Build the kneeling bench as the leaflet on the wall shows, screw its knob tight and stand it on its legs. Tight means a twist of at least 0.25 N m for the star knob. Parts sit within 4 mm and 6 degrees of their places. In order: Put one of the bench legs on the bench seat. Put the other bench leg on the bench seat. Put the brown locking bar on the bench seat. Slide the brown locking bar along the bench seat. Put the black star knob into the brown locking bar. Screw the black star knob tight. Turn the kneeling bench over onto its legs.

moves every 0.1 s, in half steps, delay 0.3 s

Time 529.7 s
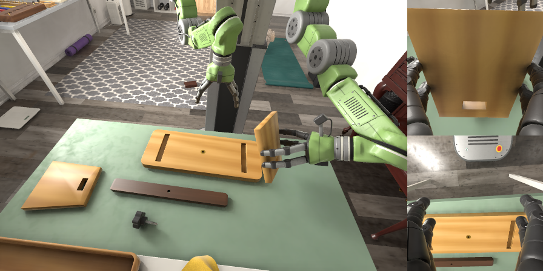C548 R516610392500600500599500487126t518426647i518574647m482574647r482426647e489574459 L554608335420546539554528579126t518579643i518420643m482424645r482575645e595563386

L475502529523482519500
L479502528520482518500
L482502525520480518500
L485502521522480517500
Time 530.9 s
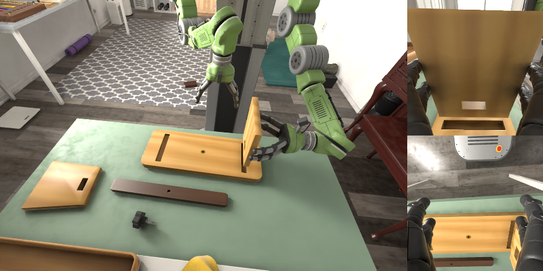C548 R516610392500600500599500487126t518426647i518574647m482574647r482426647e489574459 L542610348401500513513500599126t518579643i518420643m482424645r482575645e594576408

L499510503
L500504504
hold
L501500502
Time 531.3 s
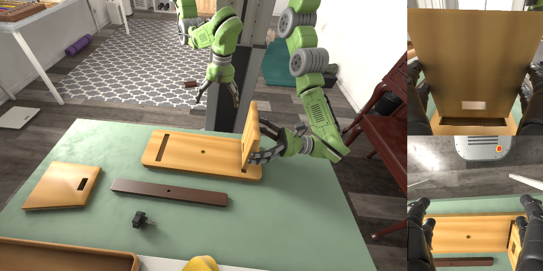C548 R516610392500600500599500487126t518426647i518574647m482574647r482426647e489574459 L542614347401499513513500599126t518580643i518420643m482424645r482575645e594578406

hold
hold
hold
L501500502
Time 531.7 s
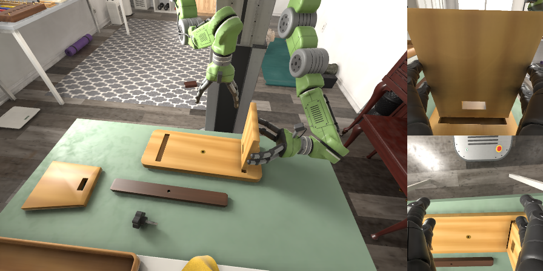C548 R516610392500600500599500487126t518426647i518574647m482574647r482426647e489574459 L542615348401500513513500599126t518580643i518420643m482424645r482576645e594578406

L501504502
L502506499
L502506499e502512499
Re501494502 L503506501e501516502
hold
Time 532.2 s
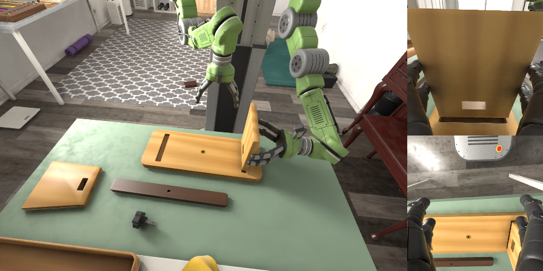C548 R516610392500600500599500487126t518426647i518574647m482574647r482426647e489574459 L542616348401500513513500599126t518580643i518420643m482424645r482576645e594578406

L501498502
hold
hold
hold
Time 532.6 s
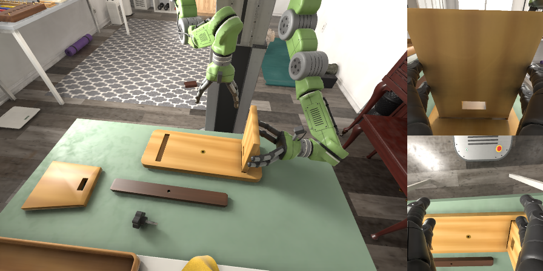C548 R516610392500600500599500487126t518426647i518574647m482574647r482426647e489573459 L543617347401500513513500599126t518580643i518420643m482424645r482576645e595580406

L498500501498500501500
hold
L501500502
hold
L501500502
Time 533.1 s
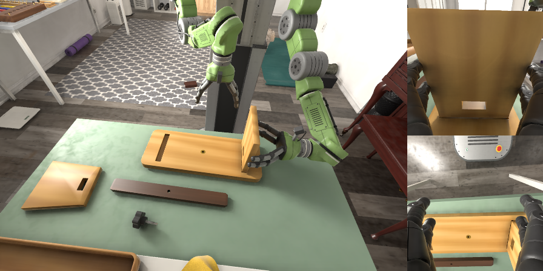C548 R516610392500600500599500487126t518426647i518574647m482574647r482426647e489574459 L542618347401499513513500599126t518580643i518420643m482424645r482576645e595580406

L499502503
L499502503
L499502503
L501502502
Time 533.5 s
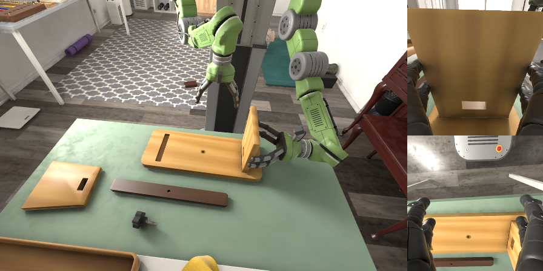C548 R516610392500600500599500487126t518426647i518574647m482574647r482426647e489574459 L543618347401499513513500599126t518580643i518420643m482424645r482576645e595580405

L501504502
L499504503
L499504503
L499504503
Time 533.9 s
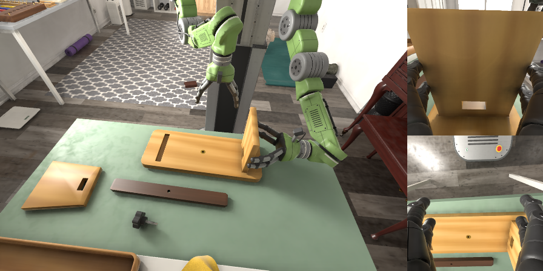C548 R516610392500600500599500487126t518426647i518574647m482574647r482426647e489574459 L543619347401499513513500599126t518580643i518420643m482424645r482576645e595581405

L501504502
L499504503
L499506503
hold
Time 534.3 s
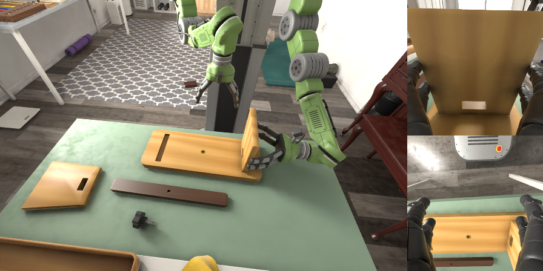C548 R516610392500600500599500487126t518426647i518574647m482574647r482426647e489574459 L543620347401499513513500599126t518580643i518420643m482424645r482576645e595581404

Lt500466508i499555508m499557505r499441505
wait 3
L499508503
L499510503
hold
L500512504
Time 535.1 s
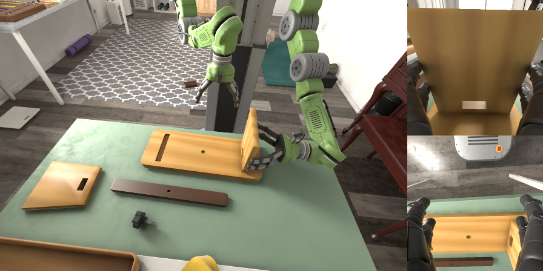C548 R516610392500600500599500487126t518426647i518574647m482574647r482426647e489574459 L543621347401499512512500599126t519580643i518420643m482424645r482576645e595581404

hold
L500514504t499464508i500558507m500556505r500443505
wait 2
L498512505
hold
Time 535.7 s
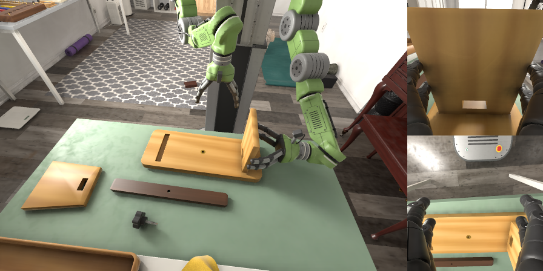C548 R516610393500600500599500487126t518426647i518574647m482574647r482426647e489574459 L543621347401499512512501599126t519580643i518420643m482424645r482576645e595581403

L500510504
L500508504
L499506503
L499504503
L499500503
L499498503
L499498503
L499496503
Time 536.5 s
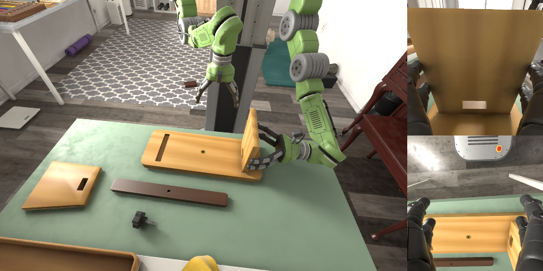C548 R516610392500600500599500487126t518426647i518574647m482574647r482426647e489574459 L543621347401499512512500599126t519580643i518420643m482424645r482576645e595581403

hold
hold
hold
L501496502
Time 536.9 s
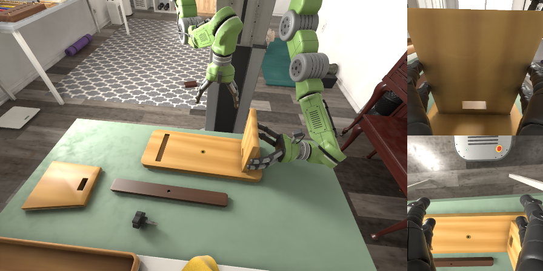C548 R516610392500600500599500487126t518426647i518574647m482574647r482426647e489574459 L543620347401499513513500599126t519580643i518420643m482424645r482576645e595581404

L501494502
L499494503
hold
L499496503
hold
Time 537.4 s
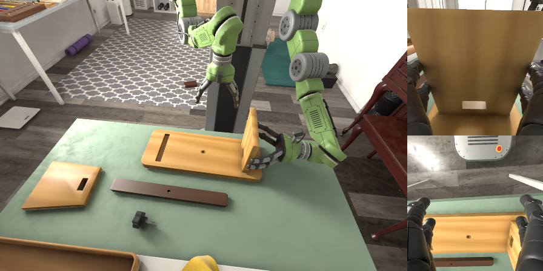C548 R516610392500600500599500487126t518426647i518574647m482574647r482426647e489574459 L543620347401499513513500599126t519580643i518420643m482424645r482576645e595581404

hold
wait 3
L501502502
hold
L500502500
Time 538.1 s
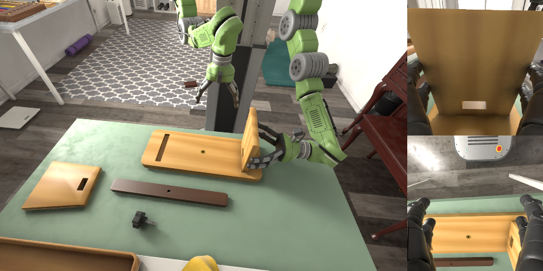C548 R516610392500600500599500487126t518426647i518574647m482574647r482426647e489574459 L543620347401499513513500599126t519580643i518420643m482424645r482576645e595581405

L498502501
hold
L499500503
hold
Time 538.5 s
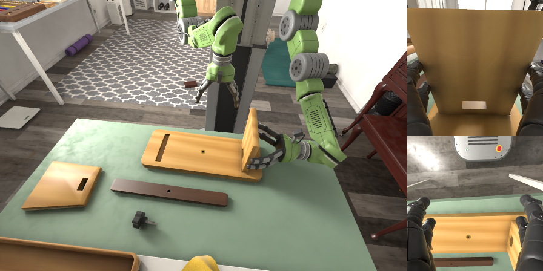C548 R516610392500600500599500487126t518426647i518574647m482574647r482426647e489574459 L543620347401499513513500599126t519580643i518420643m482424645r482576645e595581404

Lt501464508i499558507m499556505r499443505
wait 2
Lt500482506i499529508m499528507r499472507
Lt499500500i500500501m500500501r500500501
Lt500501500i500499500m500499500r500501500
Lt500501500i500499499m500499500r500501499
Lt500501500i500499499m500499500r500501499
Lt500502498i500498498m500499499r500502498
Lt500507494i500492493m500492494r500509494
Lt500510492i500486491m500488491r500514491
Lt499509493i500486491m500487491r500514491
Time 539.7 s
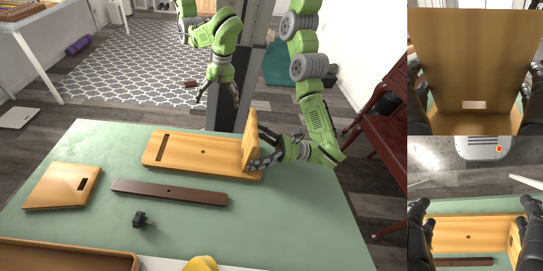C548 R516610392500600500599500487126t518426647i518574647m482574647r482426647e489574459 L543621347401499513513500599126t519583642i518417641m482420644r482579643e595581404

Lt499504497i500493496r500508495
Li500500499m500497498r500501499
Li500503502m500499499r500499500
Li500504502
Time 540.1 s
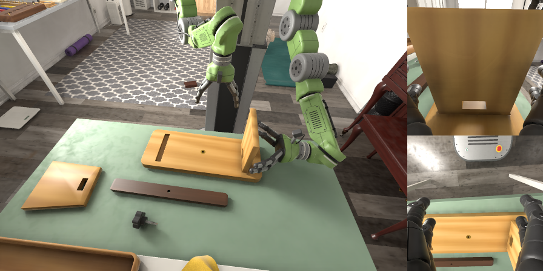C548 R516610392500600500599500487126t518426647i518574647m482574647r482426647e489574459 L543621347401499513513500599126t519592635i518404633m482410637r482592636e595581404

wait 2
L509498501
L517498500
L525496499
L528492500499500498500
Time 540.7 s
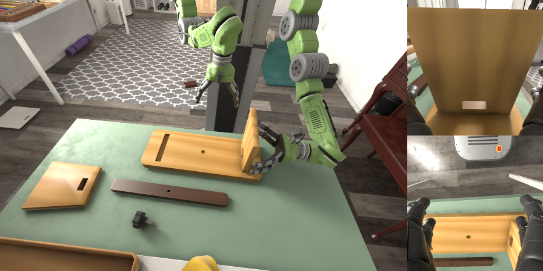C548 R516610392500600500599500487126t518426647i518574647m482574647r482426647e489574459 L543621347401499513513500599126t518593634i518407634m482407634r482593634e595581404

L525484499496502489500
L519476499490504480500
L515462500487504473500
L513450501486504469500
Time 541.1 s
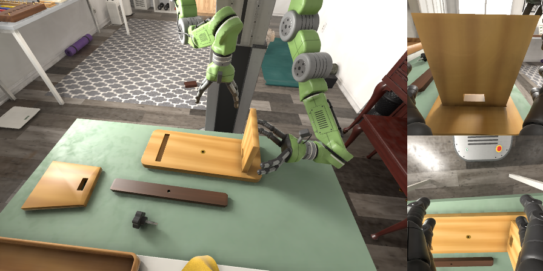C548 R516610392500600500599500487126t518426647i518574647m482574647r482426647e489574459 L548620346401501513513501599126t518593634i518407634m482407634r482593634e597580403

L511440500485504467500
L507436501484504465500
L503434501486504465500
L503436501487504467500
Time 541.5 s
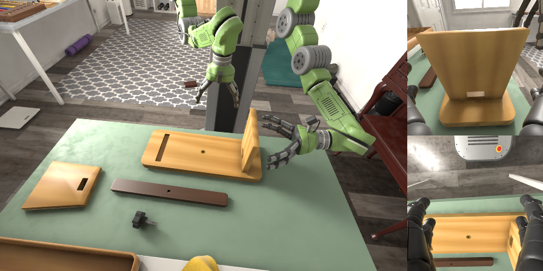C548 R516610392500600500599500487126t518426647i518574647m482574647r482426647e489574459 L551613346403519514515506599126t518593634i518407634m482407634r482593634e596576408

L500444500485504467500
L496454500485506467500
L489456500485504467500e486482503
L483460500487504467500e485490500
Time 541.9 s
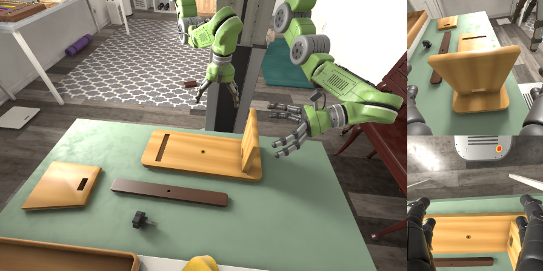C548 R516610392500600500599500487126t518426647i518574647m482574647r482426647e489574459 L553599346413548512520513597126t518593634i518407634m482407634r482593634e594570414

L476464499486504465500
L471466497484504465500
L469474497485504467500
L467482498485504467500
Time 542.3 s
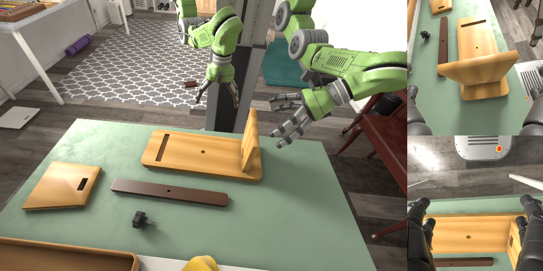C548 R516610392500600500599500487126t518426647i518574647m482574647r482426647e489574459 L551591345428569508527518595126t518593634i518407634m482407634r482593634e591566415

L462486498484504465500
L459490499484504465500
L455492501484502465500
L451492502485502467500
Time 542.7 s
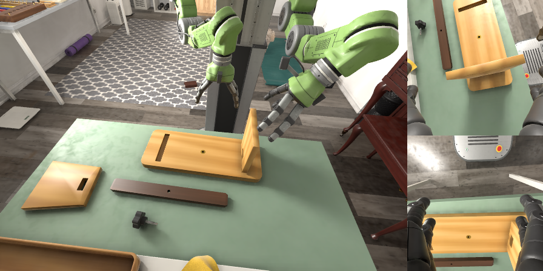C548 R516610392500600500599500487126t518426647i518574647m482574647r482426647e489574459 L545587344448585501535521592126t518593634i518407634m482407634r482593634e587563414

L456494503487502473500
L462496502489502478500
L475498501492502486500
L486498501496502491500
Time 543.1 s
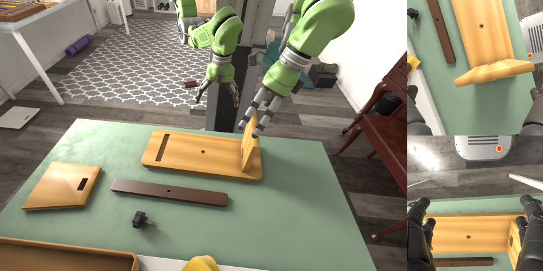C548 R516610392500600500599500487126t518426647i518574647m482574647r482426647e489574459 L536586343470595492542521588126t518593634i518407634m482407634r482593634e579561413

L494498502
Le494516496
hold
hold
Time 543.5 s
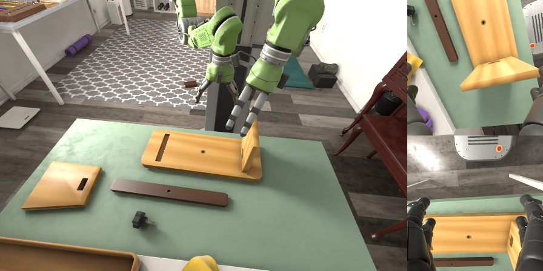C548 R516610392500600500599500487126t518426647i518574647m482574647r482426647e489574459 L531586343480597488545520587126t518593634i518407634m482407634r482593634e574561411

hold
B500495504
B499485512
B499473520
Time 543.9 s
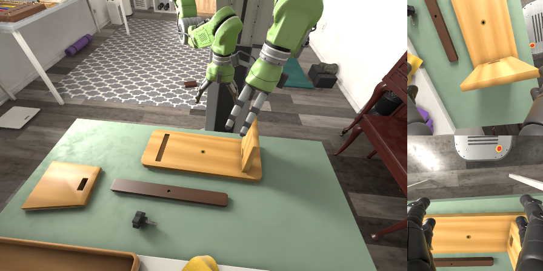C548 R516610392500600500599500487126t518426647i518574647m482574647r482426647e489574459 L531586343480597488545520587126t518593634i518407634m482407634r482593634e574561411

B499462528
B499454534
L490500502499500498500 B499447539
B499442542
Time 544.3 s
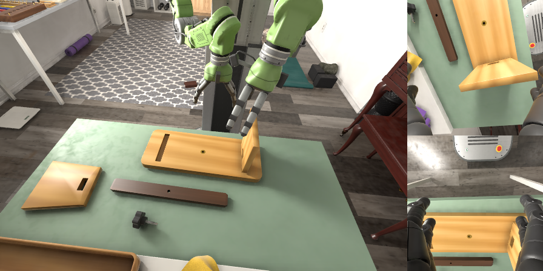C548 R513610392499600500600501491126t518426647i518574647m482574647r482426647e484574459 L530586344480597487541521589126t518593634i518407634m482407634r482593634e570561413

B499439545
B499440546
L501498502 B499442544
B499445541
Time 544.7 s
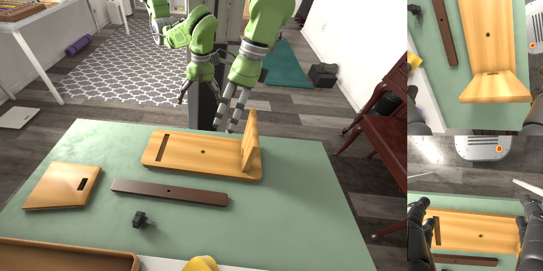C548 R498610393500600500600500503126t518426647i518574647m482574647r482426647e463574455 L520586346482597484531521593126t518593634i518407634m482407634r482593634e554562419

B499451536
B499459531
B499469524
B499479516
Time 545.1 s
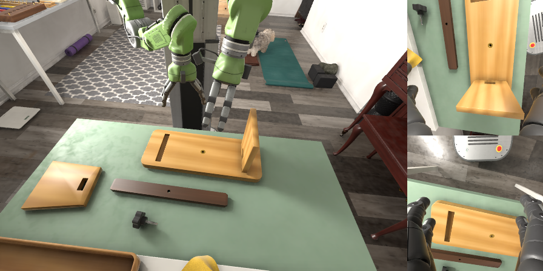C548 R483610391500600500599500515126t518426647i518574647m482574647r482426647e441574448 L511585348484597482519521596126t518593634i518407634m482407634r482593634e536561424

B499490507
hold
hold
hold
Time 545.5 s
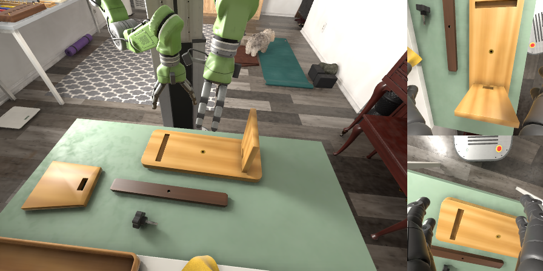C548 R476610389500600500598500522126t518426647i518574647m482574647r482426647e429574442 L506586347486597481512520597126t518593634i518407634m482407634r482593634e525562426

hold
hold
Rt500499499i500501499m500501499r500499499
Rt500493496i500508496m500508496r500492496
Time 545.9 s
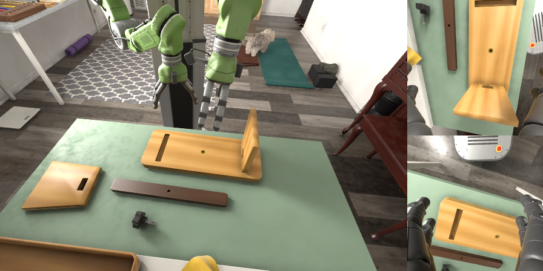C548 R477610389500600500598500522126t518426647i518574647m482574647r482426647e428574443 L508586348485597481512521597126t518593634i518407634m482407634r482593634e524561426

Rt500483490i500517491m500517491r500483491
Rt500478484i500524485m500524485r500476485
Rt500480485i500521486m500521486r500479486
Rt500489490i500513490m500513490r500487490
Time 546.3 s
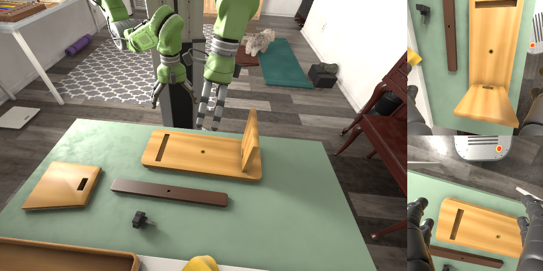C548 R476610389500600500598500521126t518422644i518578645m482578645r482422645e428574443 L507586348486597481512520597126t518593634i518407634m482407634r482593634e524561426

hold
hold
hold
hold
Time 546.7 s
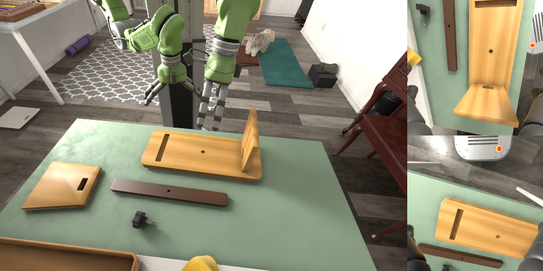C548 R476610389500600500598500521126t518399627i518601630m482601630r482399630e428574443 L507586348485597481512520597126t518593634i518407634m482407634r482593634e524561426

R497500497498498501500
R493502488495492504500
R487502477491486506500
R478504466488482509500
R471506455486476512500
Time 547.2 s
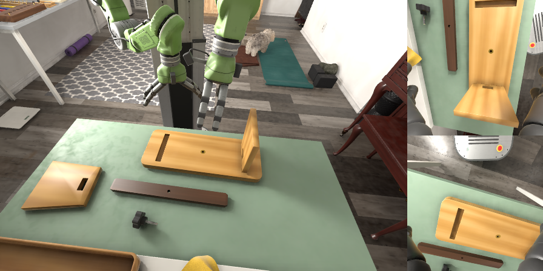C548 R476611388499600499597501523126t518399627i518602629m482602629r482398629e428574443 L507586348485597481512520597126t518593634i518407634m482407634r482593634e524561426

R465504445483468517500
R459502435481464523500e505498496
R452500424480458525500e505496496
R447496416478452530500e507498495
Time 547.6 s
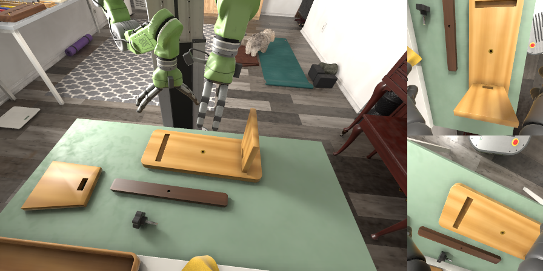C548 R472611381494599492593508535126t518399627i518602629m482602629r482398629e429574442 L507586348485597481512521597126t518593634i518407634m482407634r482593634e524561426

R442492409478448537500e506500493 Le500502500
R440484403478446541500e505502491
R438476398478442548500e505500491 Le499502498
R437470396479438556500e505500491 Le499504498
